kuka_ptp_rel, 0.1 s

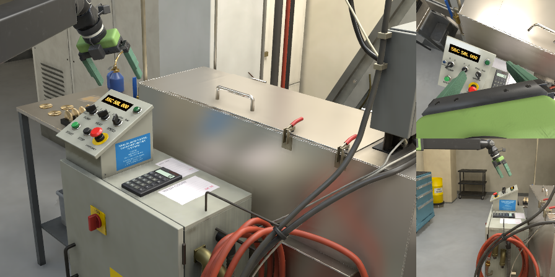R joints -83 374 -17 -66 7, 244 984 1248, 32 38 -87, 94 -23 24, 110. Torso joints 971. Camera 502 -502 1687, 0 92 -39, 100 1 1

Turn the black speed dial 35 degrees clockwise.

; hold
